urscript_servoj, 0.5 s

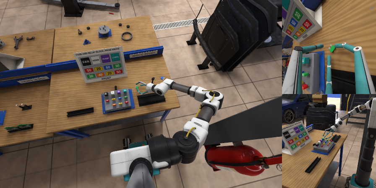R joints 60 54 -94 92 -105 14 -7, 598 -95 44, 53 55 -64, -45 -46 -77, 46, tips 0 -29 199, 25 15 199, -25 15 200. Torso joints 495. Base. Camera 35 -20 1137, 40 -7 -91, -18 -98 0
servoj([1.0463, 0.9427, -1.6319, 1.6127, -1.8319, 0.2394, -0.1160])
rq_move(188)
set_thumb([0.000, -0.029, 0.199])
set_index([0.025, 0.015, 0.199])
set_middle([-0.025, 0.015, 0.200])
set_torso([0.495])
set_base([0.000, 0.000, 0.0000])

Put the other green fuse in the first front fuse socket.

servoj([1.0280, 0.8733, -1.6649, 1.5175, -1.7283, 0.1886, -0.2305])
rq_move(195)
set_thumb([0.000, -0.026, 0.199])
set_index([0.023, 0.014, 0.199])
set_middle([-0.022, 0.013, 0.200])
set_base([0.000, 0.000, -0.0002])
